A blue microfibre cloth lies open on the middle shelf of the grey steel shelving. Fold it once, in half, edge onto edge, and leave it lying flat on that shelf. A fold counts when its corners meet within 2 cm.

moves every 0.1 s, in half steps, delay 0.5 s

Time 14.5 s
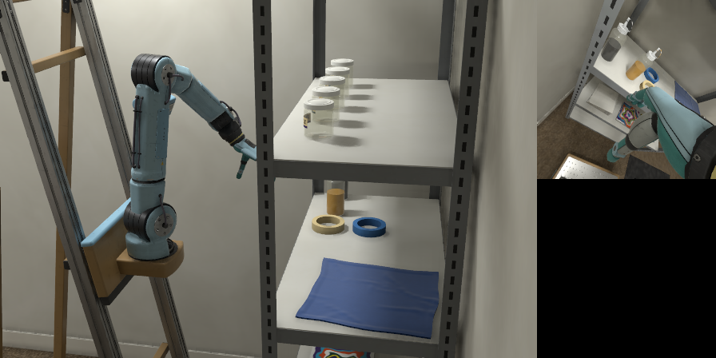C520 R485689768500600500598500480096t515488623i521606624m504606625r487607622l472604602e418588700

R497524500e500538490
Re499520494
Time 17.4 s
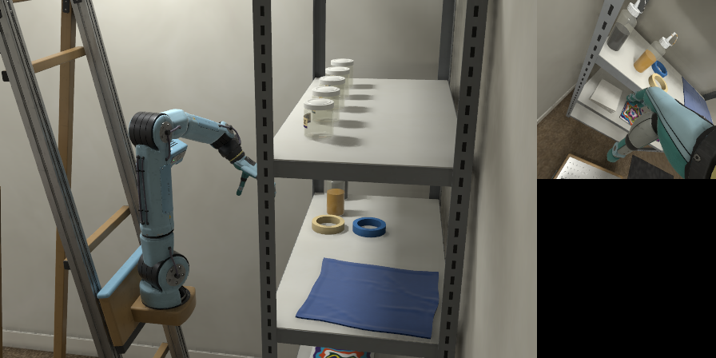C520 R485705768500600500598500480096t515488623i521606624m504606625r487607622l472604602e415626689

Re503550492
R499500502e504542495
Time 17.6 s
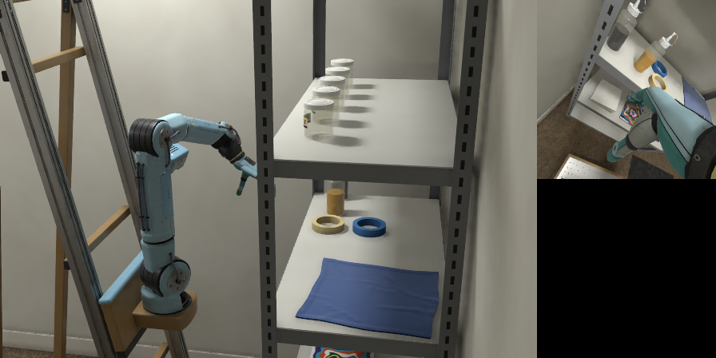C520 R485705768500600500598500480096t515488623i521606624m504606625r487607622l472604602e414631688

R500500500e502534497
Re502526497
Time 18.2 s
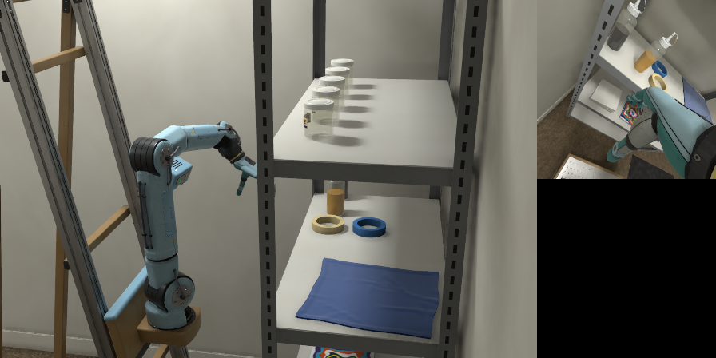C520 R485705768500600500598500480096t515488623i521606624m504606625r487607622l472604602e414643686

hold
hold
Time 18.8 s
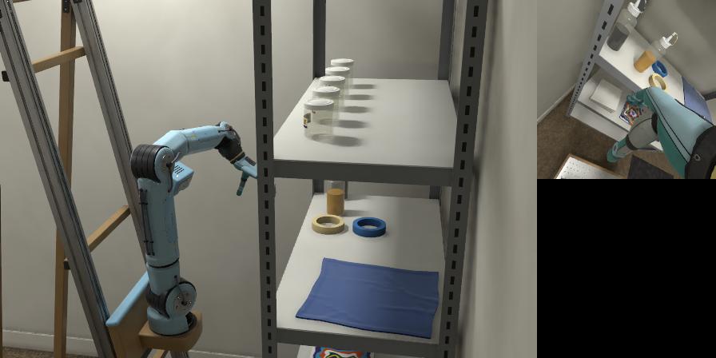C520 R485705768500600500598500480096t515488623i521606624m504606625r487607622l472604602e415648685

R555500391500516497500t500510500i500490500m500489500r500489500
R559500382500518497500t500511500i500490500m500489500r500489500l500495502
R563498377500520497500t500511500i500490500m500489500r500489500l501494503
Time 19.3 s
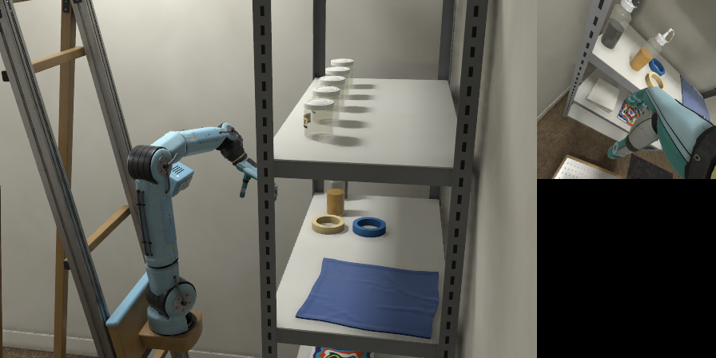C520 R487705763500600500597500478094t515492624i521601625m504602625r488602622l472601604e412648683

R562500375498520499500t500504500i500498500m500499500r500495500l500489501
R564500376500520497500t500499500i500499500m500499500r500499500l500499500e494502491
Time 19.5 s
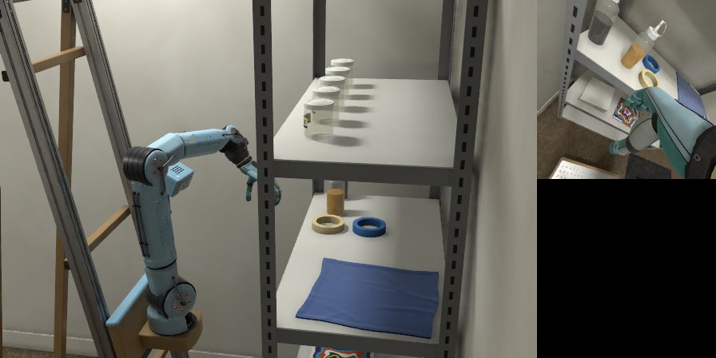C520 R491705756500600500597500474081t515498625i521594625m504596625r488596622l472597606e410648680

R564500376500520497500t500502500i500496500m500496500r500497500l500501500e502502494
R566500377498520499500t500504500l500498500
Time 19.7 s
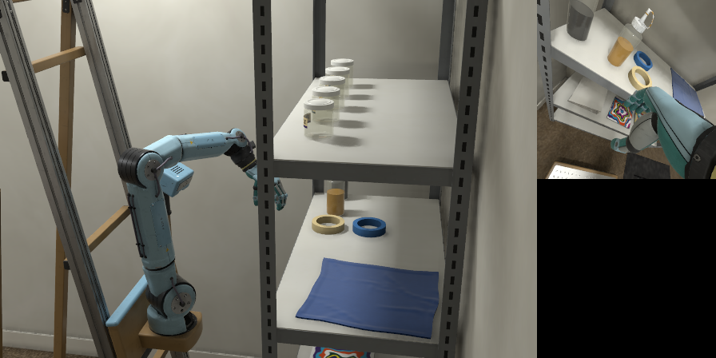C520 R498705743501600500595499467064t515507624i521586625m504587625r488587622l472594607e407649678

R566498377498520499500l500496500
R566498377498522499500t500504500i500498500r500499500l500495500
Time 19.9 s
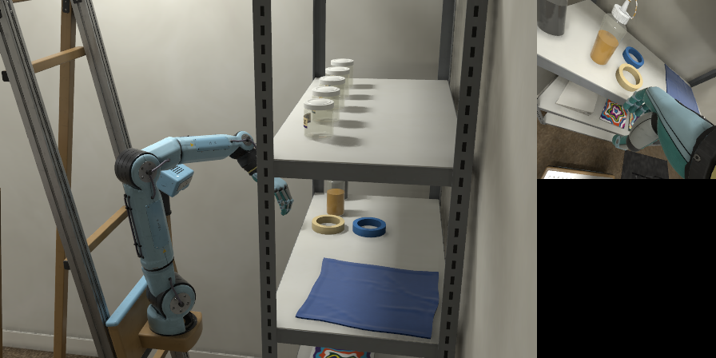C520 R502705736501600500593499464055t515512625i521581625m504582625r488582622l473590609e405649677

R566498377498522496500t500501500i500499500l500501500
R566498377498522496500l500498500
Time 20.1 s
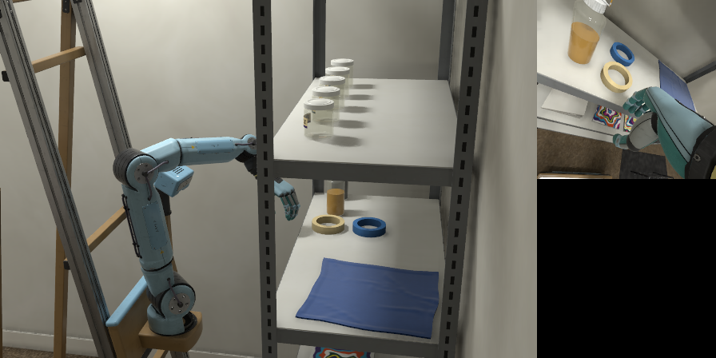C520 R509705723501600500590499457052t515513625i521580625m504581625r488579622l472582610e404649676

R566498377498522499500
R566500377498520499500i500501500
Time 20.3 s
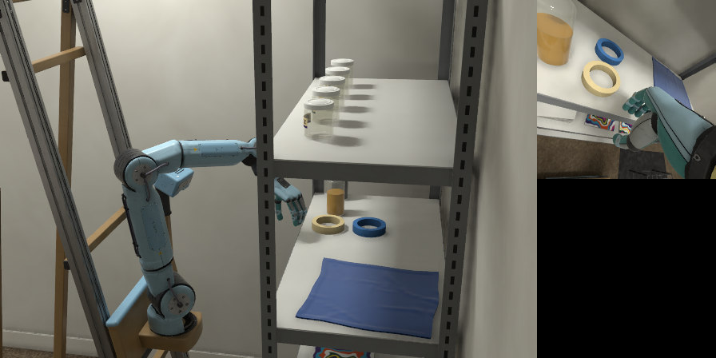C520 R514705712501600500588499452048t515514625i521577625m504577625r488578622l472584610e405649676

R566504380498518499500
R558514394498514499500
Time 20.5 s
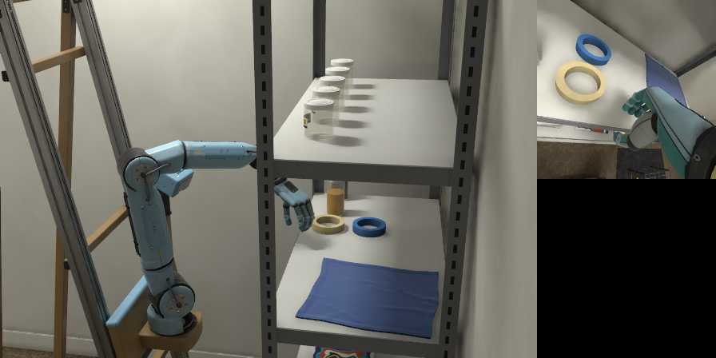C520 R520705702501600499585499447044t515517625i521576625m504577625r488577622l472580610e406649677

R549522410498512499500
R535524432
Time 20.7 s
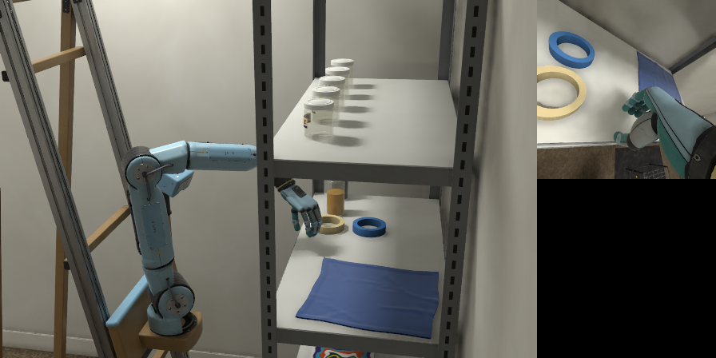C520 R526705692502600499581498441044t515517625i521576625m504576625r488577622l472581610e409648678

R524522453500506497500
R513512472
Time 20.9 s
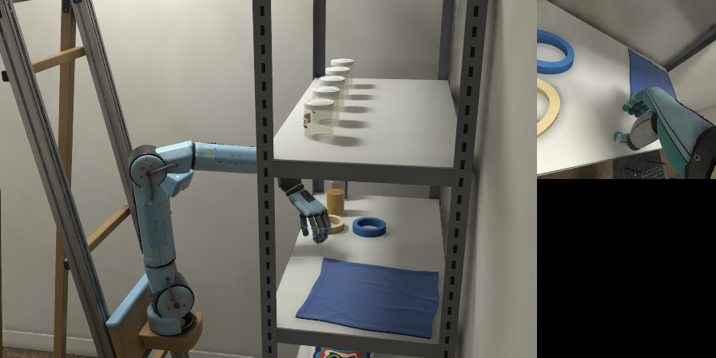C520 R531705681502600499577498437044t515517625i521576625m504576625r488577622l472579610e413648680

R505506489
hold
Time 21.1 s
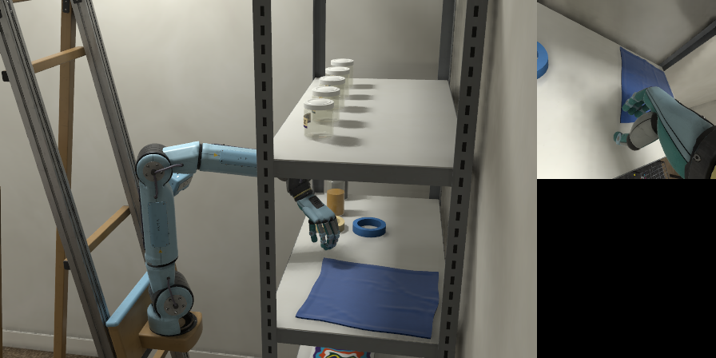C520 R537706672501600498574498433044t515517625i521577625m504576625r488577622l472579610e418648682

hold
R497498500
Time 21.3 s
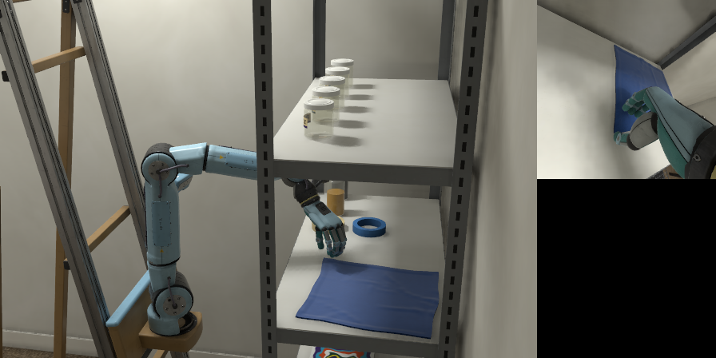C520 R540708665502600498573498431044t515517625i521577625m504576625r488577622l472579610e422648683

hold
hold
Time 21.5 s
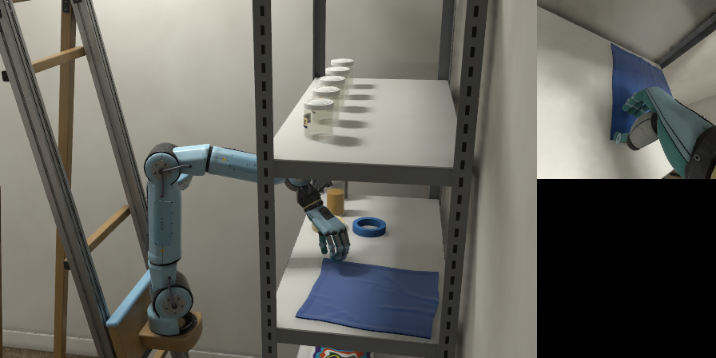C520 R542710662502600498572497430044t515517625i521577625m504576625r488577622l472579610e424648683

hold
R496496502
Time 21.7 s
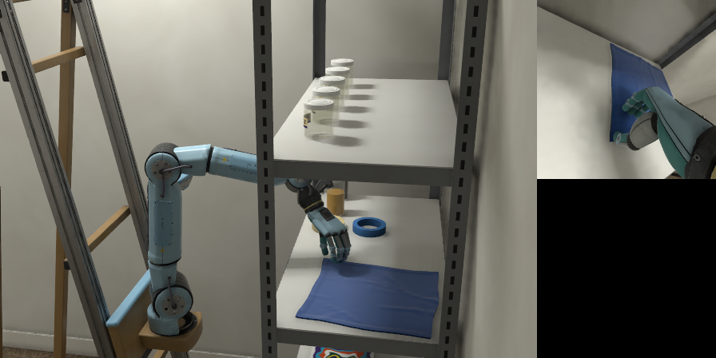C520 R542710662502600498572497430044t515517625i521577625m504576625r488577622l472579610e424648683

hold
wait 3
R499502502
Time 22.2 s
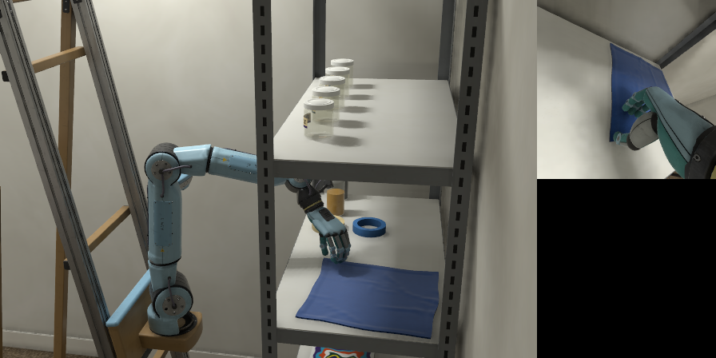C520 R542710662503600498572497430044t515517625i521577625m504576625r488577622l472579610e424648683

R500506503497500500500
R500510503
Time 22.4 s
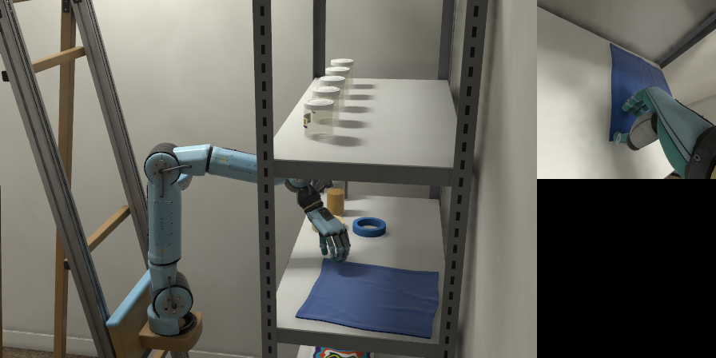C520 R542710662503600498572497430044t515517625i521577625m504576625r488577622l472579610e424648683

R500512503
R499512502500500500500
R499512502
R497512500
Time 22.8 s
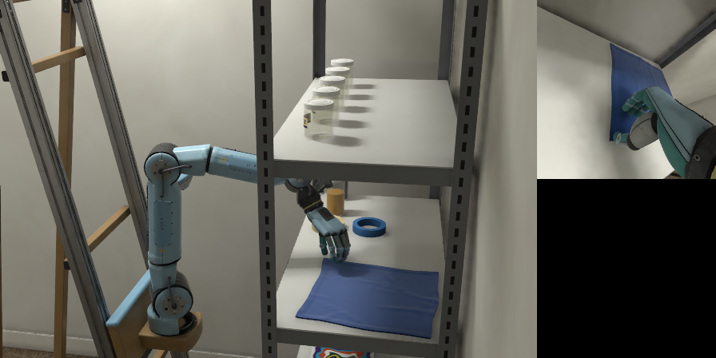C520 R542710662503600498572497430044t515517625i521577625m504576625r488577622l472579610e423648683

R497514500
R497514500
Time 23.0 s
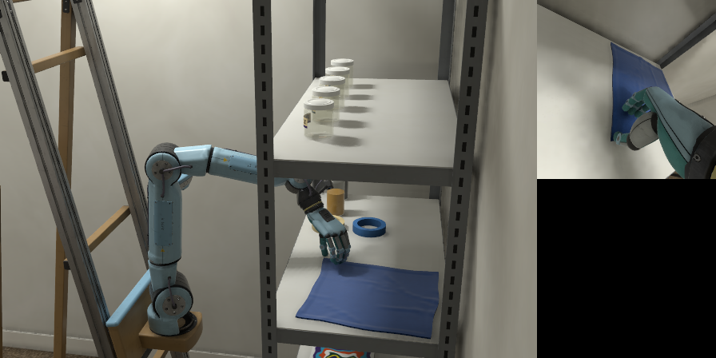C520 R542711662502600497572496430044t515517625i521577625m504576625r488577622l472579610e424648683

R497498500
hold
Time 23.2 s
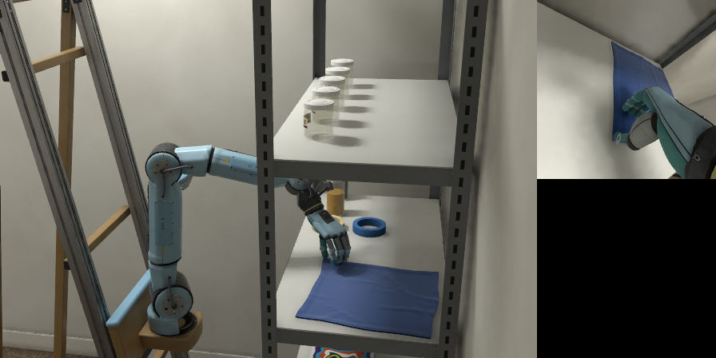C520 R542713662502600497572496430044t515517625i521577625m504576625r488577622l472579610e424648683

hold
hold
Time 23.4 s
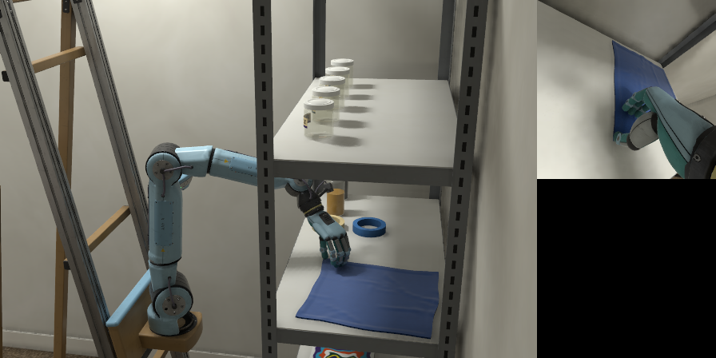C520 R542713662502600497572496430044t515517625i521577625m504576625r488577622l472579610e424648683

Rt499500500
hold
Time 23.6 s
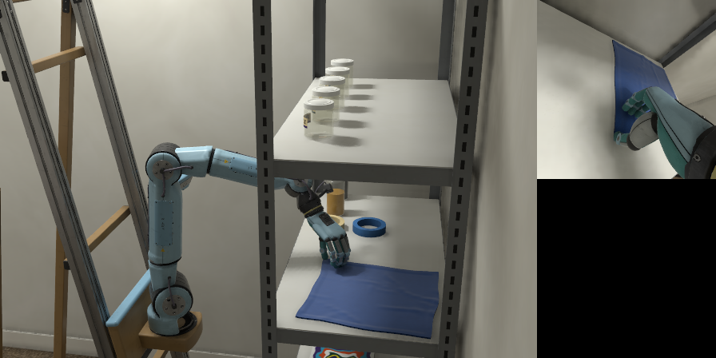C520 R542714662502600497572496430044t515517624i521577625m504577625r488577622l472579610e424648683

Rl500501500
R500500500t500504500i500496500m500496500r500496500l500498500
R501502498t500505500i500495500m500495500r500495500l500497500
R504502495501500498500i500495500m500495500r500495500
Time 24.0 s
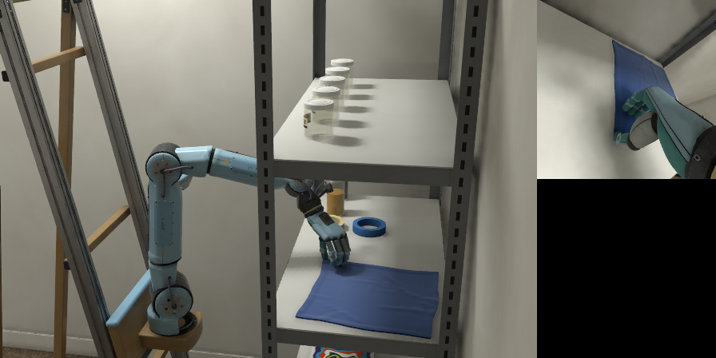C520 R542714662502600497572497430044t515517624i521577625m504576625r488577622l472579610e424648683

R506502495t500504500i500495500m500495500r500495500l500496500
R509502492t500504500i500495500m500495500r500495500
R510502490t500504500i500495500m500495500r500495500l500496500
R510504490t500505500i500495500m500495500r500495500l500496500
R510504490t500505500i500495500m500495500r500495500l500496500
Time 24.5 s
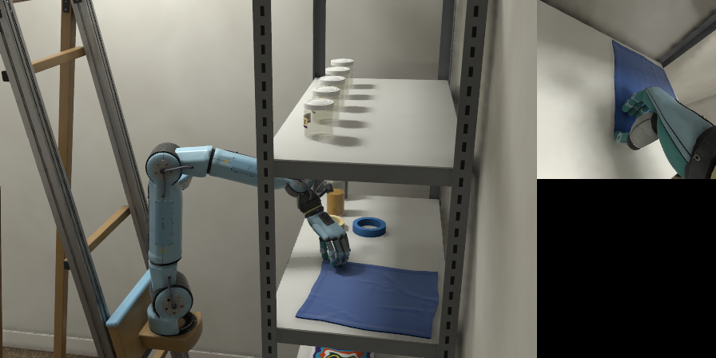C520 R542714662502600497572497430039t515519624i521574626m504574625r488574622l472577610e425648683

R507502490t500505500i500495500m500495500r500495500l500495500
R506502492t501506500i500495500m500495500r500495500l500495500
